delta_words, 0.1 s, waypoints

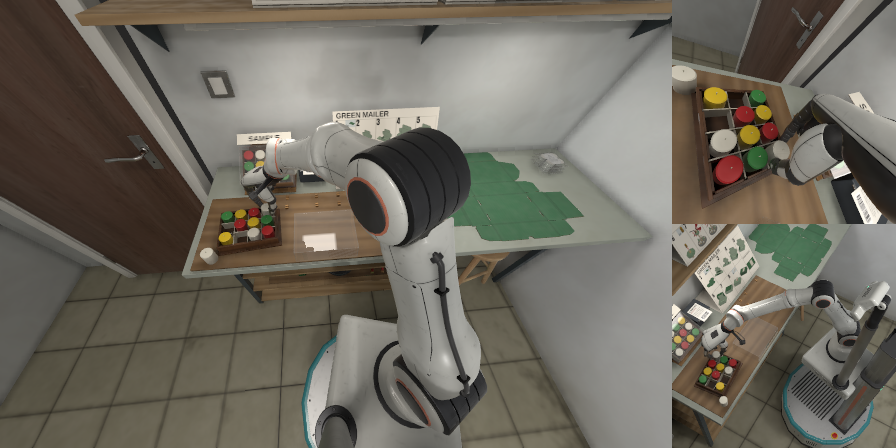R -254 616 532, 1 100 0, -83 1 56, 20, tips 22 38 176, 22 94 178, 9 64 89, -15 61 79, -31 59 72. Camera 697, 0 81 59, 100 0 0

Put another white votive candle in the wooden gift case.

R down 10 tipaway 0 close 16t501511498i501489498m500499501r500501500l501499500
